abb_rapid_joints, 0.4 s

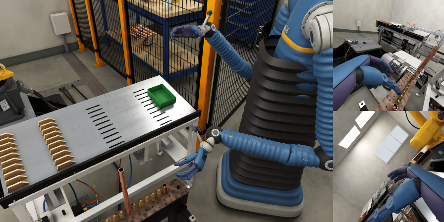R joints 9 8 -14 131 -117 48 -117, 536 31 698, -9 98 16, 100 8 4, 116, tips 15 -27 139, 23 111 142, 6 111 142, -11 111 137. L joints -19 12 -2 114 -49 -70 145, 511 451 223, 81 23 -53, 29 -96 3, 44, tips 15 -12 144, 24 -71 142, 6 -70 142, -8 -32 70. Torso joints 425. Camera 415 1202 1151, 15 -77 -62, -98 -19 0
T_ROB_R: MoveAbsJ [9.4,8.1,-13.5,131.2,-116.8,48.1,-117.2], vmax, fine, tool0;
T_ROB_R: g_MoveTo 116.2;
T_ROB_R: Set_thumb [15.0,-27.0,138.7];
T_ROB_R: Set_index [23.0,110.7,142.2];
T_ROB_R: Set_middle [6.1,110.9,142.1];
T_ROB_R: Set_ring [-10.6,111.5,137.5];
T_ROB_L: MoveAbsJ [-18.6,12.3,-2.4,114.0,-49.1,-69.5,145.3], vmax, fine, tool0;
T_ROB_L: g_MoveTo 43.9;
T_ROB_L: Set_thumb [15.0,-11.8,144.1];
T_ROB_L: Set_index [23.6,-71.0,142.0];
T_ROB_L: Set_middle [5.8,-70.3,142.0];
T_ROB_L: Set_ring [-8.5,-31.5,70.1];
Set_torso [424.8];

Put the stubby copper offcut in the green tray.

T_ROB_L: MoveAbsJ [-14.5,10.7,-7.4,102.2,-53.5,-73.4,152.4], vmax, fine, tool0;
T_ROB_L: g_MoveTo 43.8;
T_ROB_L: Set_thumb [15.0,-11.7,144.1];
T_ROB_L: Set_index [22.9,-71.1,142.2];
T_ROB_L: Set_middle [5.8,-70.5,142.1];
T_ROB_L: Set_ring [-8.5,-31.5,71.0];
